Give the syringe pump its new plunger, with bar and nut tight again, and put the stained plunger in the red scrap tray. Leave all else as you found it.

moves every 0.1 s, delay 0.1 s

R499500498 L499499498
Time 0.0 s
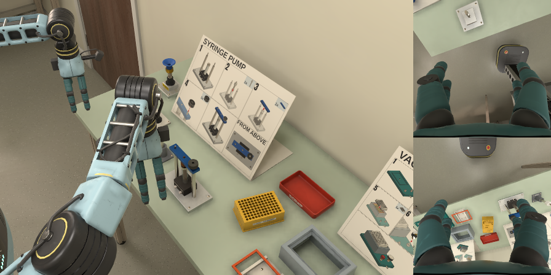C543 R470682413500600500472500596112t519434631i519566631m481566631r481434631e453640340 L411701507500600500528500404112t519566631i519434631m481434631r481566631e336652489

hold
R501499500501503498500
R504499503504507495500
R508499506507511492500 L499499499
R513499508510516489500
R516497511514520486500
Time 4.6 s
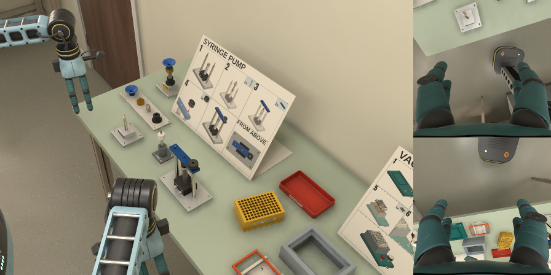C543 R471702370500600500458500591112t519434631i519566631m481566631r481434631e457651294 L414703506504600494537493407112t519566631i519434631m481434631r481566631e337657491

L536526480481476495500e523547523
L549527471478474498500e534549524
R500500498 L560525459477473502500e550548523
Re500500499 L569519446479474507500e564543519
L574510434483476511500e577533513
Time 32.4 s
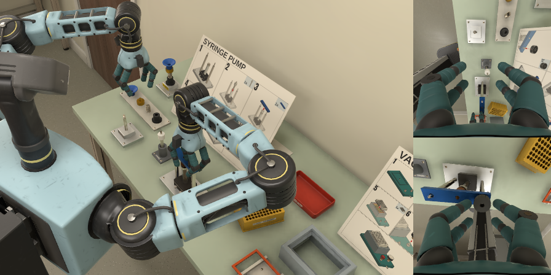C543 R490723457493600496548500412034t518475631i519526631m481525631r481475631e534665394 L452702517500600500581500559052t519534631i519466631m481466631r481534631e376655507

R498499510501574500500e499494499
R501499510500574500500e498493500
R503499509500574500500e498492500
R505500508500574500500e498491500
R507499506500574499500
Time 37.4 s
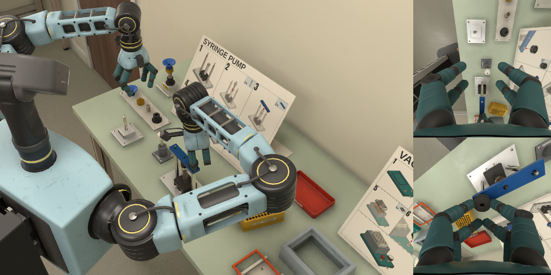C543 R498723461509600503470500596021t519481631i519519631m481508628r481493627e534670395 L452702517500600500581500559052t519534631i519466631m481466631r481534631e376655507

R499500501500492500500
R499500500
Ri501486495
R499499499500501500500t500508498i501489497m500499500r500501500
R499500499500506500500t500503499i500496499
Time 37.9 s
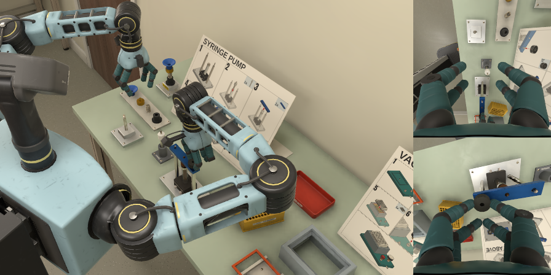C543 R498723461508600504458500591021t519481631i519519631m481509628r481493627e534670395 L452702517500600500581500559052t519534631i519466631m481466631r481534631e376655507

R500500497500515500500t500499500i500501500m500501500r500499500
R500500495500533500500t500497500i500503500m500504500r500496500e499495501
R500500492500551500500t500495500i500505500m500506501r500494501
R499499490500563500500t500494499i500507499m500511502r500488502
R498499489500566500500i500503500m500512503r500488503
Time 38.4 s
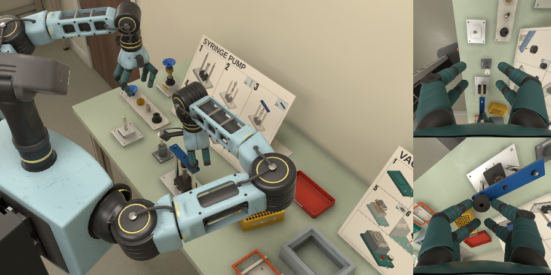C543 R498723459509600499509500600032t519476631i519524631m481514628r481487628e534668395 L452702517500600500581500559052t519534631i519466631m481466631r481534631e376655507

R496499489500566500500t500499500r500489503
R495500491500566500500m500507501
R493500492500566500500m500504501r500496501e499496501
R492500494500566500500
R490499495500566500500r500498500
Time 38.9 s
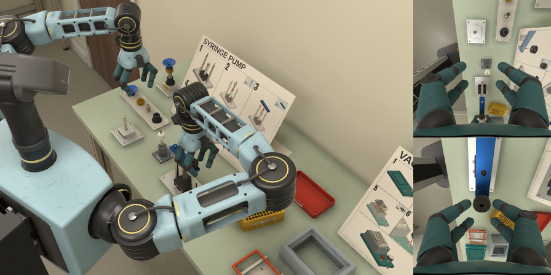C543 R496723455504600492588500547034t519475631i519525631m481524631r481476631e534668395 L452702517500600500581500559052t519534631i519466631m481466631r481534631e376655507

R489499497500565500500
R490499499500565500500
R490500500500565500500e499495500
R491500502500566500500
R491500504500566500500
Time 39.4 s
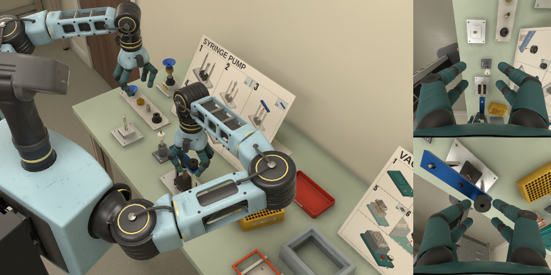C543 R492723455496600492588500453034t519475631i519525631m481525631r481475631e534666394 L452702517500600500581500559052t519534631i519466631m481466631r481534631e376655507

R492499506500566500500
R493499507500566500500
R495499508500566500500e498494501
R497499508500562500500e498493500
R499499505500544500500
